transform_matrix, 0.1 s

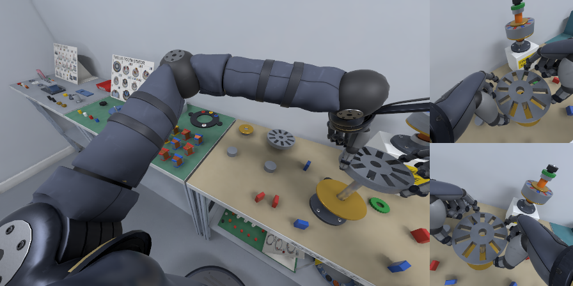R 488 -250 238, 6 35 -93, 98 -20 -1, 52, tips 6 6 123, 18 102 123, 7 43 74, -10 41 66, -22 40 59. L 509 -155 239, -6 -34 -94, -98 18 0, 54, tips 5 -3 123, 19 -101 123, 6 -44 74, -10 -40 66, -21 -39 59. Base. Camera 124 35 521, 64 34 -69, 47 -88 0
right matrix: 0.192 0.979 0.064 0.488 0.914 -0.202 0.351 -0.250 0.357 -0.008 -0.934 0.238; gripper: 0.052; thumb: 0.006 0.006 0.123; index: 0.018 0.102 0.123; middle: 0.007 0.043 0.074; ring: -0.010 0.041 0.066; little: -0.022 0.040 0.059
left matrix: -0.171 -0.983 -0.064 0.509 -0.922 0.183 -0.340 -0.155 0.346 0.000 -0.938 0.239; gripper: 0.054; thumb: 0.005 -0.003 0.123; index: 0.019 -0.101 0.123; middle: 0.006 -0.044 0.074; ring: -0.010 -0.040 0.066; little: -0.021 -0.039 0.059
base: 0.000 0.000 0.000

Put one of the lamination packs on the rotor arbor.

right matrix: 0.185 0.980 0.067 0.486 0.912 -0.197 0.360 -0.247 0.367 -0.005 -0.930 0.242; gripper: 0.037; thumb: 0.030 0.023 0.122; index: 0.023 0.084 0.126; ring: -0.010 0.041 0.065
left matrix: -0.188 -0.980 -0.069 0.501 -0.911 0.200 -0.361 -0.172 0.367 -0.004 -0.930 0.243; gripper: 0.039; thumb: 0.030 -0.024 0.123; index: 0.023 -0.083 0.126
